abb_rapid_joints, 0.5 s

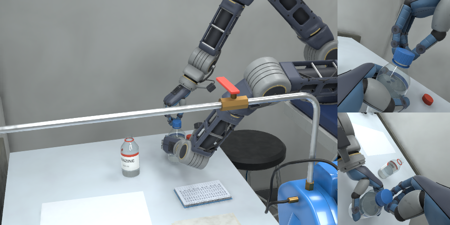R joints 1 36 -5 116 124 14 -136, 725 -147 139, 0 0 -100, 98 17 0, 4, tips 10 31 103, 17 56 106, 3 38 101, -10 43 103. L joints 9 78 28 81 74 50 -75, 714 -152 63, -50 -80 -34, -84 54 -1, 36, tips 13 -14 104, 19 -62 105, 4 -64 105, -9 -69 102. Torso joints 580. Camera 1086 1294 787, -21 -90 -38, -97 24 -2
T_ROB_R: MoveAbsJ [1.4,35.7,-5.4,116.3,124.1,14.4,-135.9], vmax, fine, tool0;
T_ROB_R: g_MoveTo 3.6;
T_ROB_R: Set_thumb [9.9,30.8,102.6];
T_ROB_R: Set_index [16.7,55.8,105.7];
T_ROB_R: Set_middle [3.2,38.3,100.7];
T_ROB_R: Set_ring [-10.4,42.9,102.5];
T_ROB_L: MoveAbsJ [9.4,77.7,27.6,81.2,74.2,50.2,-74.6], vmax, fine, tool0;
T_ROB_L: g_MoveTo 36.1;
T_ROB_L: Set_thumb [13.0,-14.3,103.6];
T_ROB_L: Set_index [18.6,-61.8,104.7];
T_ROB_L: Set_middle [4.2,-64.2,105.0];
T_ROB_L: Set_ring [-9.3,-69.2,101.6];
Set_torso [580.3];

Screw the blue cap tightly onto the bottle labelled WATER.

T_ROB_R: MoveAbsJ [1.8,35.6,-4.9,116.1,123.5,14.1,-135.4], vmax, fine, tool0;
T_ROB_R: g_MoveTo 0.0;
T_ROB_R: Set_thumb [22.8,61.9,85.6];
T_ROB_R: Set_index [17.0,25.7,91.8];
T_ROB_R: Set_middle [3.6,36.3,99.5];
T_ROB_R: Set_ring [-10.4,41.9,102.5];
T_ROB_L: MoveAbsJ [9.1,78.0,27.4,80.9,74.1,50.0,-74.3], vmax, fine, tool0;
T_ROB_L: g_MoveTo 20.7;
T_ROB_L: Set_thumb [13.0,-50.1,91.7];
T_ROB_L: Set_index [17.3,-45.0,101.4];
T_ROB_L: Set_middle [4.1,-54.4,101.5];
T_ROB_L: Set_ring [-9.6,-62.4,100.9];
